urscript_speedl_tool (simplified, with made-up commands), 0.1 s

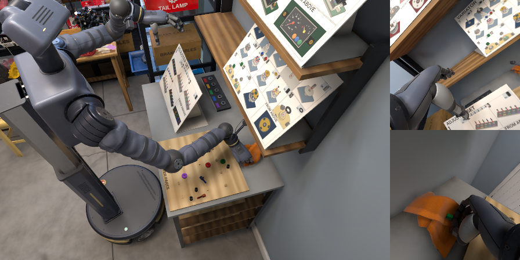R 259 1081 601, 31 93 18, 50 0 -87, 0, tips 18 37 105, 19 54 107, 6 44 65, -10 42 58, -22 41 53. L -112 590 919, 40 91 9, -89 41 -21, 96, tips 15 12 123, 21 -106 124, 4 -106 125, -13 -107 122, -28 -104 102. Base. Camera 1082, -1 81 58, 100 1 0

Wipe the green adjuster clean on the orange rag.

right: speedl(in_tool([0.004, 0.031, 0.012, 0.00, 0.00, 0.00]), a=5)
right: rq_move(254)
right: set_thumb([0.000, 0.000, 0.000])
right: set_index([0.000, 0.000, 0.000])
right: set_middle([0.000, 0.000, 0.000])
right: set_ring([0.000, 0.000, 0.000])
right: set_little([0.000, 0.000, 0.000])
left: speedl(in_tool([0.000, 0.000, 0.000, 0.00, 0.00, 0.00]), a=5)
left: rq_move(0)
left: set_thumb([0.000, 0.000, 0.000])
left: set_index([0.000, 0.000, 0.000])
left: set_middle([0.000, 0.000, 0.000])
left: set_ring([0.000, 0.000, 0.000])
left: set_little([0.000, 0.000, 0.000])
set_base([0.000, 0.000, 0.00])
